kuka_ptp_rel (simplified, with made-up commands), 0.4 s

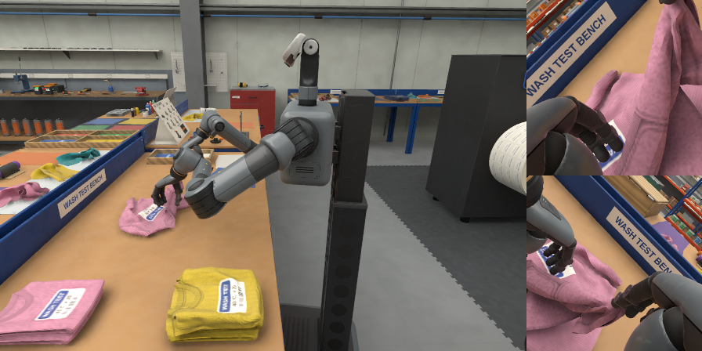R joints 21 29 -15 124 33 -93 14, 547 -158 153, 0 0 -100, 90 43 0, 96, tips 17 -13 122, 29 105 124, 6 107 124, -18 106 121. L joints 50 39 -67 108 26 -75 72, 575 15 55, -1 0 -100, -99 12 1, 44, tips 17 -16 123, 26 -77 125, 6 -77 124, -15 -77 121. Torso joints 649. Base. Camera 29 1125 606, 14 -93 -35, -99 -15 1

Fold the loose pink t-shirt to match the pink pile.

L: PTP_REL {A1 -0.58, A2 -0.17, A3 -0.41, A4 -0.67, A5 -0.74, A6 0.84, A7 0.08}
L: GRIP(43.7)
